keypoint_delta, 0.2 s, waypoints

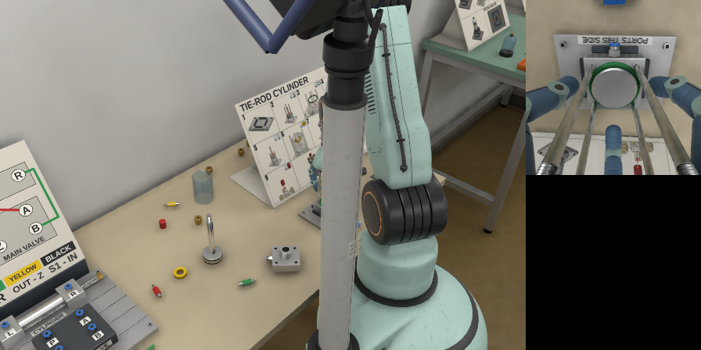R 170 851 1036, 0 100 0, -96 0 -28, 68, tips 0 -46 147, 39 23 147, -30 17 147. Base. Camera 916, 0 61 79, 100 0 0

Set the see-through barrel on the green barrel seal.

R500500500509500503491500497t500499500i501500500m490506500
